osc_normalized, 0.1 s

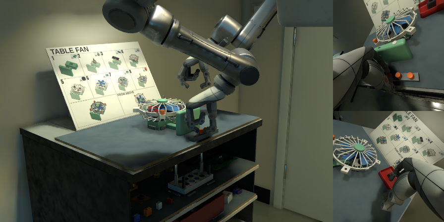R 647 -196 113, 0 1 -100, 79 61 1, 22, tips 15 24 122, 17 78 123, 7 47 80, -11 44 71. L 453 -33 26, 0 0 -100, -79 -61 0, 2, tips 18 -37 122, 19 -64 123, 7 -47 75, -11 -44 66. Camera -245 675 346, 75 -62 -25, -64 -77 -2

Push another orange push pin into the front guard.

[0.000, 0.000, 0.000, 0.000, 0.000, 0.000, 0.56, 0.000, 0.000, 0.000, 0.000, 0.000, 0.000, 0.000, 0.000, 0.000, 0.000, 0.000, 0.000, 0.000, 0.000, 0.000, 0.001, 0.001, -0.007, 1.00, 0.000, 0.000, 0.000, 0.000, 0.000, 0.000, 0.000, 0.000, -0.007, 0.000, -0.007, -0.009]
